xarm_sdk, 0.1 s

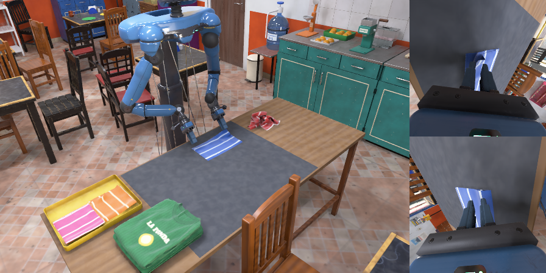R 292 -130 851, 68 -3 -74, -74 4 -68, 16. L 308 126 852, 68 -4 -73, 73 -4 68, 16. Base. Camera 1600 -1104 1981, -64 52 -56, 65 76 -3
right.set_servo_cartesian([292.3, -129.8, 851.5, -137.4, 0.0, -92.8])
right.set_gripper_position(142)
left.set_servo_cartesian([307.7, 125.8, 852.2, 137.0, 0.1, 86.9])
left.set_gripper_position(145)
base.move(0.0, 0.0, 0.0)

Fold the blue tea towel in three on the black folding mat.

right.set_servo_cartesian([290.0, -130.1, 866.8, -141.0, 0.2, -92.8])
left.set_servo_cartesian([306.3, 124.9, 867.5, 140.9, 0.3, 86.9])
base.move(0.0, -0.2, 0.0)
